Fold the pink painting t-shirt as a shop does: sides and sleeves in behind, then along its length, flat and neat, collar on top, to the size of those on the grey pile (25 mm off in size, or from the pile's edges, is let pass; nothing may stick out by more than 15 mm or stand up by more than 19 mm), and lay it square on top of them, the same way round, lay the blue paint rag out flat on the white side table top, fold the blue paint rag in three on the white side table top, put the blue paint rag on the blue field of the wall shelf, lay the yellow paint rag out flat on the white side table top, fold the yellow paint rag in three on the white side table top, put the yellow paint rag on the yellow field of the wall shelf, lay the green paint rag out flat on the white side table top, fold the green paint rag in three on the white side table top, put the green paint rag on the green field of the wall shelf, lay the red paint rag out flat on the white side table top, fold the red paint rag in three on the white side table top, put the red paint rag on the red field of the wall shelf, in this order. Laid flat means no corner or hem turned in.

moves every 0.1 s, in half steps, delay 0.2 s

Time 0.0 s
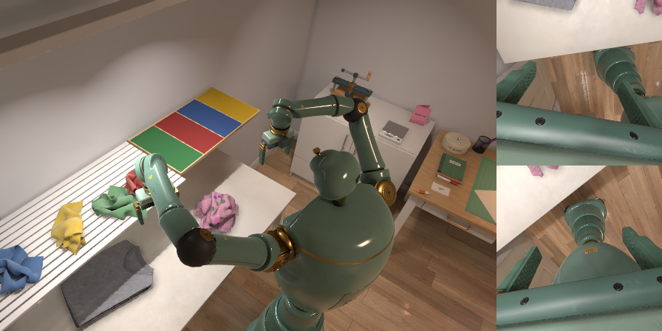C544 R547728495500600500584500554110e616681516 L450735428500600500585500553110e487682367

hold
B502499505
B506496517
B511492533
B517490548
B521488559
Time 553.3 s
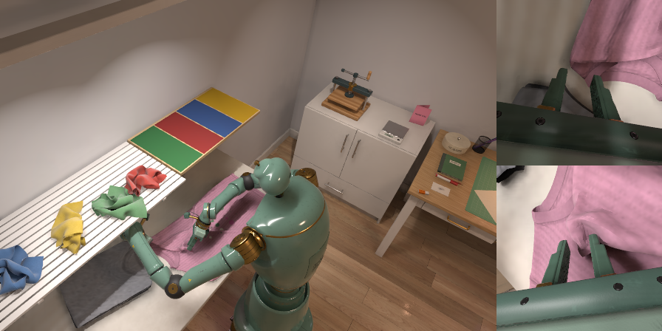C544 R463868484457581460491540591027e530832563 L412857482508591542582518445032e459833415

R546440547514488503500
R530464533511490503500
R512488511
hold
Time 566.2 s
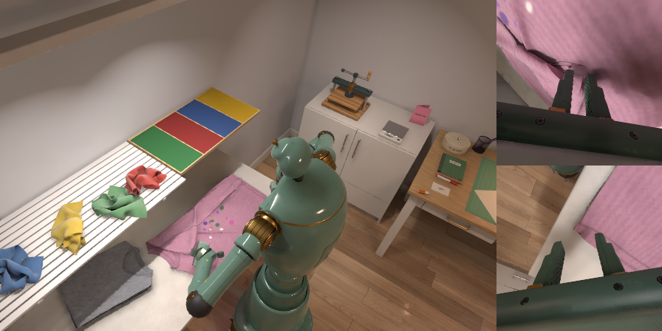C544 R574866560500600500401500484042e628790603 L471872477473578556482553417022e485797382

L515456472
L510472482
hold
hold
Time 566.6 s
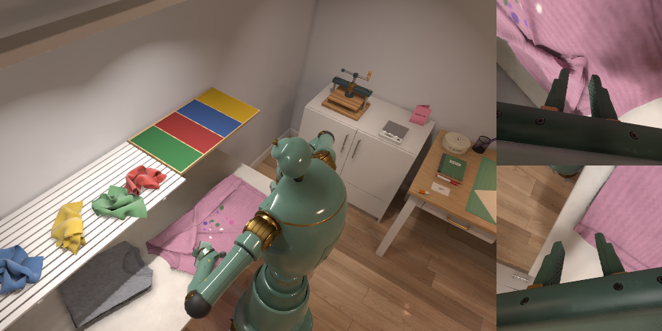C544 R574866560500600500401500484042e628790603 L473865473473579556481552417028e485789379

hold
hold
hold
L503496498498496497500
L508494497493492493505
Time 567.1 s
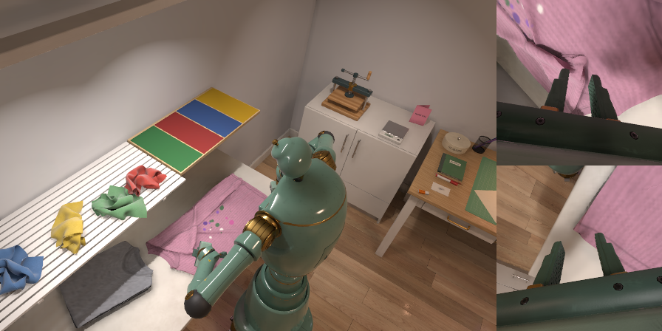C544 R574866560500600500401500484042e628790603 L474864472473579556481553417028e485787378

L514492496490486487500
L523492495488482481500
L526492496487480480500
L526492496485480479500
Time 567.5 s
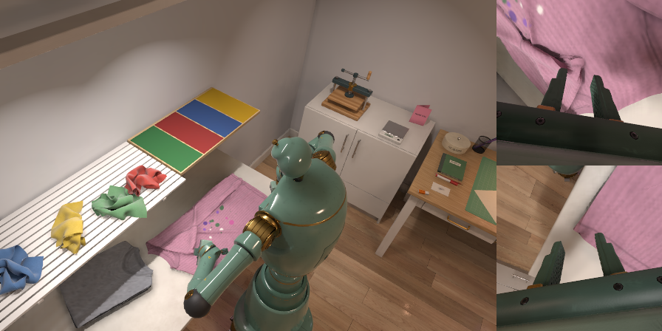C544 R574866560500600500401500484042e628790603 L477863472476584548495548412033e484788379

L526490496485480479500
L526490496486480481500
L520492495489484486500
L515492498494490490500
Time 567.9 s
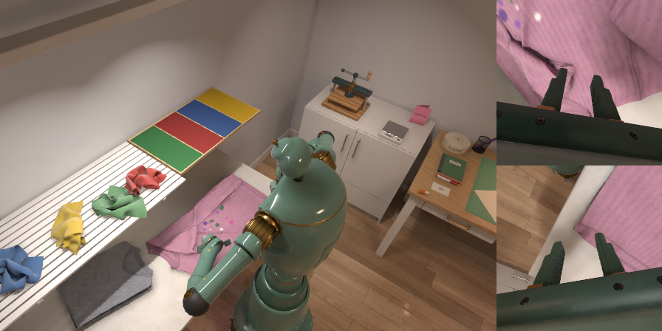C544 R574866560500600500401500484042e628790603 L481861471482591537513539409033e483791381

L506496499497496495500
hold
hold
hold
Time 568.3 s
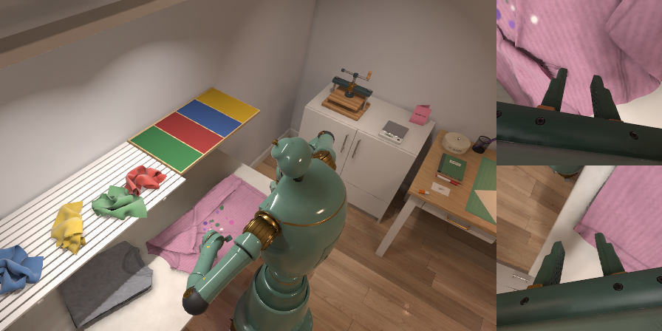C544 R574866560500600500401500484042e628790603 L484860470486594531521534408033e482793383

hold
hold
L498500501
hold
L500500500
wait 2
L507504500495494496500
L514510500490490492504
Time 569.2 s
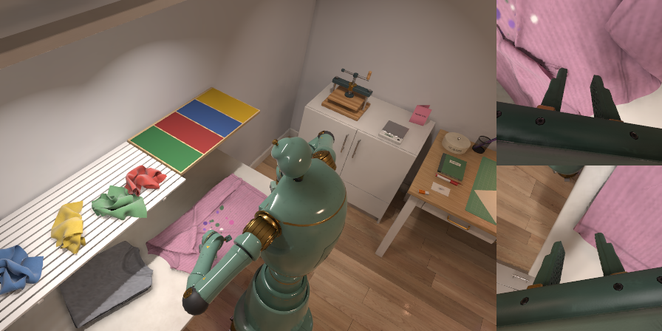C544 R574866560500600500401500484042e628790603 L484860470486594531521534408033e482793383

L523514502485486491500
L533518503481482488500
L535522504479482485500
L534526502479482485500
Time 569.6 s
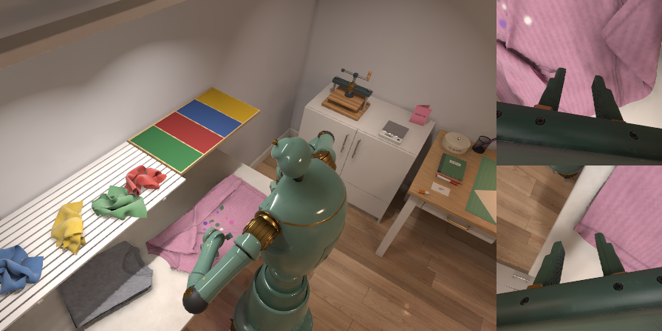C544 R574866560500600500401500484042e628790603 L487863471489597522531524408037e482802389

L535528504480480487500
L535528504482480490503
L527526502486484492500
L517520501490490495495
